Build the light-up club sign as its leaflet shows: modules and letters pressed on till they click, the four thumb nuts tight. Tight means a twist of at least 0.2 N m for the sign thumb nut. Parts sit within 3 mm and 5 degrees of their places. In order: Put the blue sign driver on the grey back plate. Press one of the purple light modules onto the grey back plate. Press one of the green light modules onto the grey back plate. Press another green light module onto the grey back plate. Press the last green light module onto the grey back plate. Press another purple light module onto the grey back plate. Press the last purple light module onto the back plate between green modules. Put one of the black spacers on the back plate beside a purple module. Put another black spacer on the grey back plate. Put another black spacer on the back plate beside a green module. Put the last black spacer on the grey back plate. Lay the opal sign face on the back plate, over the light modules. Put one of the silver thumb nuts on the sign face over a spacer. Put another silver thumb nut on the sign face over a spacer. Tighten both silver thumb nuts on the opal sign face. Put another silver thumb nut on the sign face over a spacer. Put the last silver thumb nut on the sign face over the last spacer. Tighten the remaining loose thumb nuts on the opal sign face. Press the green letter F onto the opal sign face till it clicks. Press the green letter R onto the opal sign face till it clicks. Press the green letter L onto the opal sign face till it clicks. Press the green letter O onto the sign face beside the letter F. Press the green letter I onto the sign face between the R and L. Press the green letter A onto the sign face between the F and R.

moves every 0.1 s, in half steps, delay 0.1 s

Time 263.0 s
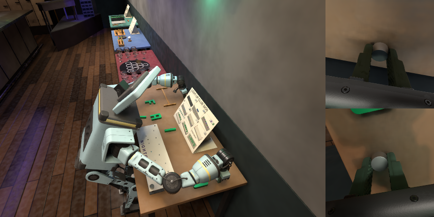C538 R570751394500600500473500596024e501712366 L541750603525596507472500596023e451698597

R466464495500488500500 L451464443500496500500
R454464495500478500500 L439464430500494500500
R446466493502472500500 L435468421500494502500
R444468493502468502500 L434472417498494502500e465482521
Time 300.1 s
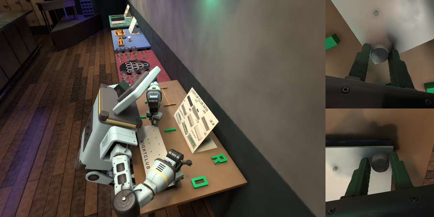C538 R505744388501600499547499412024e454689331 L473744503500600500410500543024e466693580

hold
R500500502502504500500 L500500500500504500500
R500500502502540500500 L500500500500540500500
R500500502500582500500 L500500500500582500500e500500500
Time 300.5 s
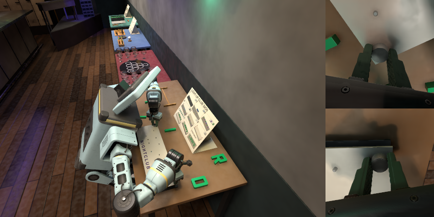C538 R505744387501600499536499407024e453689331 L473744503500600500416500554024e466693580

R500500502500602500500 L500500500500600500500
R500500502500606500500 L500500500500604500500
R500500502500606500500 L500500502500606500500
R500500502500606500500e500506498 L500500502498606500500
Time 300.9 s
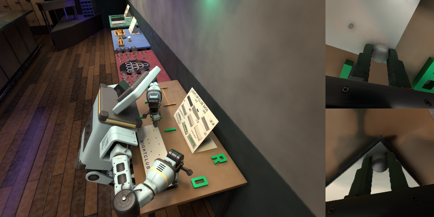C538 R505744387500600500460500408024e454689331 L473744503500600500479500598024e466695580

R500500502500606500500 L500500502498606500500
R500500502500606500500 L500500502500604500500e500500502
R500500502500606500500 L499500504500604500500
R500500502500606500500 L499500504500606500500
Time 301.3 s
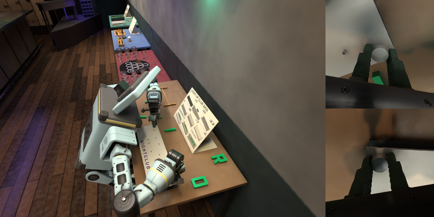C538 R505744387500600500403500475024e453689331 L473744503500600500563500578024e466695580

R499500504500606500500 L499500504500606500500
R499500504500606500500 L499500504500606500500e499502504
R499500504498604500500 L499500504500604500500
R502500502498604500500 L501500504500604500500
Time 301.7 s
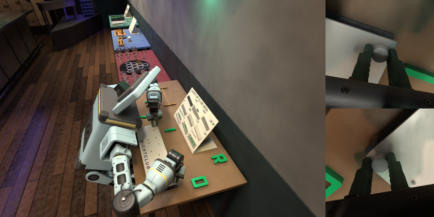C538 R505744387500600500410500543024e453689331 L473744503500600500598500519024e466697580

R502500502500606500500 L501500504500606500500
R502500502500606498500 L501500504500606500500e497500504
R502500502500606498500e500504500 L501500504500606500500
R502500502500606500500 L503500505500604500500
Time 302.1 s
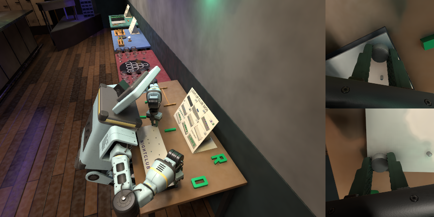C538 R505744387500600500468500595024e453689331 L473744503500600500581500442024e466697580

R502500502500604500500 L503500505500604498500
R502500502498604500500 L503500505498606498500
R502500502498606500500 L503500505498606498500e497500504
R502500500498606500500 L504500503498604498500
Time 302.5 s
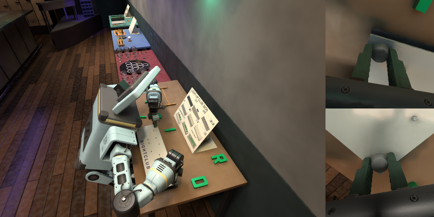C538 R505744387500600500554500584024e454689331 L473744503500600500506500400024e466699580

R502500500500606500500 L504500503500606498500
R502500502500602500500 L504500503500602498500
R500500502500568500500 L502500502500568500500
R502500502500528498500
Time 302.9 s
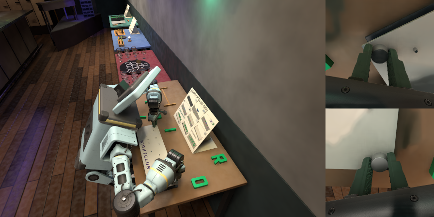C538 R505744387500600500591500541024e453689331 L473744503500600500450500413024e466700580

L501500504500506500500
hold
R500500500500502500500
L500500502500500500500
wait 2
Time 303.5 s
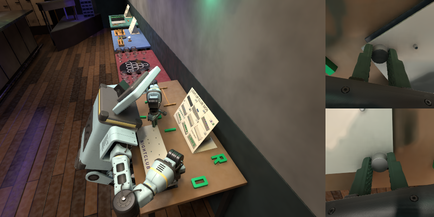C538 R505744388500600500592500539024e453689331 L473744503500600500449500414023e466700580

hold
L500500500
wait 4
R500500502500502500540 L500500500500500500540
R500500502500500500540 L500500500500500500540
R500500500500500500537 L500500500500500500532
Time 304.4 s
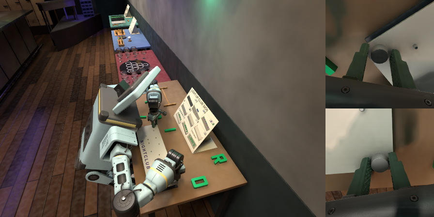C538 R505744388500600500592500540049e453689331 L473744503500600500449500414055e466700580

hold
hold
hold
R500494500 L500490502
